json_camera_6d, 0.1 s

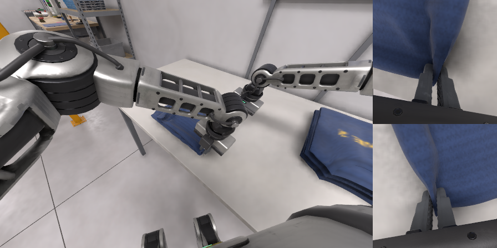R 218 -34 565, -15 58 80, -70 -63 32, 8. L 66 89 446, -15 58 80, 70 63 -32, 9. Base. Head -14 46. Camera 405, 0 -70 -72
{"right": {"position": [0.218, -0.034, 0.565], "rotation": [-0.695, 0.515, -0.501, -0.703, -0.635, 0.321], "gripper": 0.008}, "left": {"position": [0.066, 0.089, 0.446], "rotation": [0.696, -0.513, 0.502, 0.702, 0.634, -0.324], "gripper": 0.009}, "base": [0.000, 0.000, 0.000], "head": [-0.248, 0.799]}

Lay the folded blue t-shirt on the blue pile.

{"right": {"position": [0.217, -0.033, 0.568], "rotation": [-0.695, 0.515, -0.502, -0.703, -0.632, 0.325], "gripper": 0.007}, "left": {"position": [0.064, 0.089, 0.448], "rotation": [0.695, -0.512, 0.505, 0.702, 0.634, -0.324], "gripper": 0.007}, "base": [0.000, 0.000, 0.000], "head": [-0.248, 0.797]}
